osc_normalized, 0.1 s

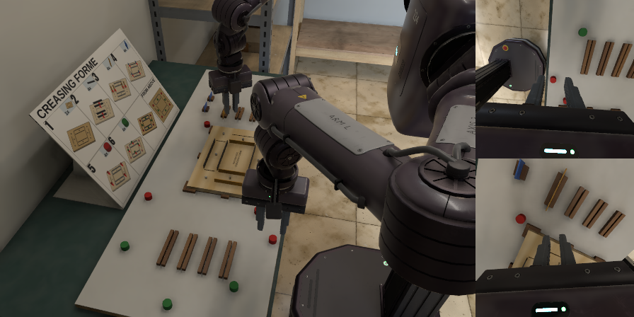R 519 -153 82, 0 0 -100, -84 -55 0, 15. L 334 278 137, 0 0 -100, 100 0 0, 32. Base. Camera 295 738 733, 16 -72 -68, -98 -22 0

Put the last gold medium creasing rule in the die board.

[0.022, -0.040, -0.001, 0.000, 0.001, -0.113, 0.73, 0.000, 0.000, 0.000, 0.000, 0.000, 0.000, 0.41, 0.000, 0.000, 0.000]
